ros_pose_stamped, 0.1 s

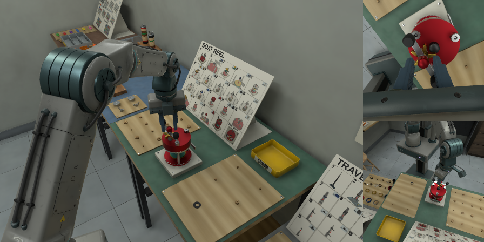R 432 441 163, -1 -1 -100, 98 -20 0, 29. Camera 266 -257 731, 23 76 -61, 94 -33 -5
pose: {position: {x: 0.4322, y: 0.4414, z: 0.1627}, orientation: {x: 0.776, y: 0.631, z: -0.004, w: 0.000}}
gripper: {position: 0.0293}

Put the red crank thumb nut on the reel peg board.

pose: {position: {x: 0.4323, y: 0.4416, z: 0.1625}, orientation: {x: 0.904, y: 0.428, z: -0.004, w: 0.000}}
